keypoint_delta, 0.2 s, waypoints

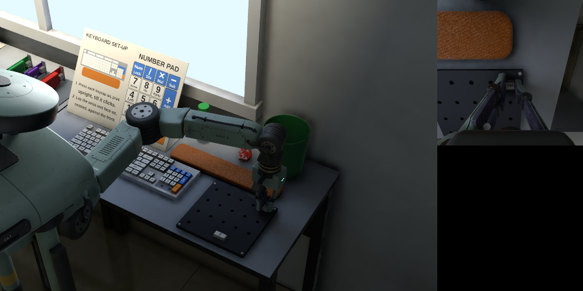R 152 1331 1291, 0 100 0, 85 0 -52, 16. Base. Camera 2169, 1 65 76, 100 -1 0

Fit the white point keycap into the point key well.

R486482503505500497495500502 B500500500
